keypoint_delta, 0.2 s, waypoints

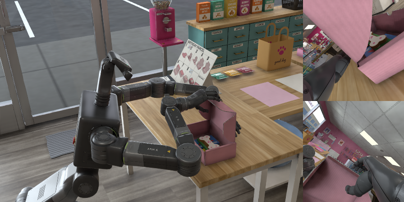R 237 737 1408, 73 63 26, 60 -77 21, 57, tips 15 11 124, 21 83 125, 4 83 125, -12 83 122, -28 85 109. L 324 969 1519, 8 97 -22, -35 24 91, 28, tips 56 -104 74, 27 -143 96, 4 -150 106, -18 -145 97, -40 -123 85. Base. Camera 1738, -2 45 89, 100 5 0

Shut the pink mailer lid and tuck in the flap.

R492509496495503499497505501t500500500i500501500m500500500r500500500l500500500 L500500500i500499499m500497496r500500500l500500500 B500500500
